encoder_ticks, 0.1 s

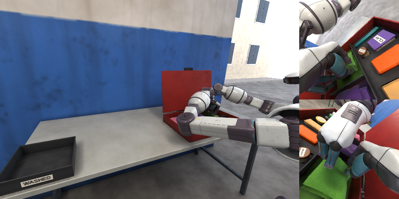R joints 109 33 -59 82 98 -79 -47, 834 -69 883, 5 2 -100, 0 100 2, 8, tips 23 39 154, 30 67 156, 6 68 155. L joints 110 29 -65 99 87 -70 -30, 750 -68 882, 17 -2 -98, 1 100 -1, 8, tips 20 -43 153, 30 -69 154, 6 -73 155. Torso joints 277. Base. Camera -117 974 1361, 87 -40 -28, -41 -91 2
3289,2424,1372,2977,3161,1144,1512,8,23,39,154,30,67,156,6,68,155,3296,2380,1304,3170,3033,1253,1709,8,20,-43,153,30,-69,154,6,-73,155,277,0,0,2048

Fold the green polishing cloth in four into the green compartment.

3294,2424,1374,2978,3163,1139,1514,31,21,32,152,30,86,155,6,85,154,3301,2378,1307,3171,3034,1248,1714,32,22,-31,153,30,-85,154,6,-85,154,277,0,0,2048
